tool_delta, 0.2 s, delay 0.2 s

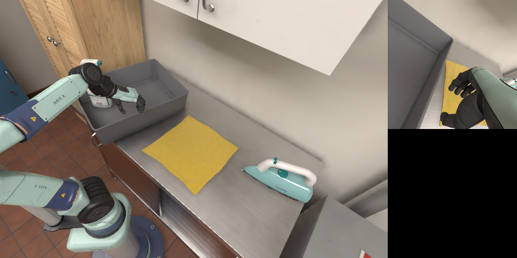R -212 613 615, 2 100 1, 86 -2 50, 45, tips 15 17 124, 21 76 126, 4 77 125, -13 77 122, -28 79 110. Camera 807, 6 76 65, 100 -8 0

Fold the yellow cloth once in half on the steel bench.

R422519579498499541501t500500500i500500500m500501500r500500500l499500500
